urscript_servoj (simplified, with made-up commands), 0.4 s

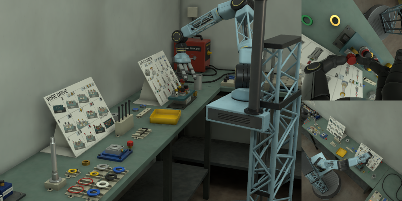R joints 65 46 55 99 -34 70 -142, 611 -278 121, -19 14 -97, -78 58 23, 26, tips 0 -26 158, 30 125 157, 0 23 160, -30 125 157. Torso joints 480. Base. Camera -812 2098 809, 55 -78 -28, -82 -57 -1
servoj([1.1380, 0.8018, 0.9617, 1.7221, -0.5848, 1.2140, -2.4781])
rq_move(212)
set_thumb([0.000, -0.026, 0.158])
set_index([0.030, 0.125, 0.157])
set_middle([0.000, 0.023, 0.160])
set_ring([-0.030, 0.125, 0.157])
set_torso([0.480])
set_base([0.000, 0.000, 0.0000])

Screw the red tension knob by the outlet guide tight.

servoj([1.1368, 0.8009, 0.9611, 1.7264, -0.5834, 1.2099, -2.4743])
rq_move(239)
set_thumb([0.000, -0.019, 0.154])
set_index([0.030, 0.117, 0.163])
set_middle([0.000, 0.010, 0.154])
set_ring([-0.030, 0.117, 0.163])
set_base([0.000, 0.000, 0.0003])
